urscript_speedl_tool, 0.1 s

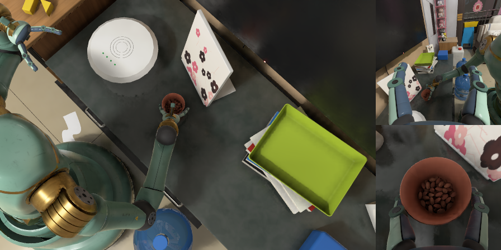R -50 1214 335, 10 68 73, 99 0 -14, 83, tips 0 -50 96, 0 49 97. L -325 761 347, 84 7 -54, -54 16 -82, 83, tips 0 50 96, 0 -49 97. Camera 1608, 0 98 22, 100 0 0

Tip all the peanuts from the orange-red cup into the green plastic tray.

speedl(in_tool([0.000, 0.000, 0.000, 0.00, 0.00, 0.00]), a=5) # right
rq_move(0) # right
set_thumb([0.000, 0.044, 0.000]) # right
set_index([0.000, -0.060, 0.000]) # right
speedl(in_tool([0.000, 0.000, 0.000, 0.00, 0.00, 0.00]), a=5) # left
rq_move(0) # left
set_thumb([0.000, 0.000, 0.000]) # left
set_index([0.000, 0.000, 0.000]) # left
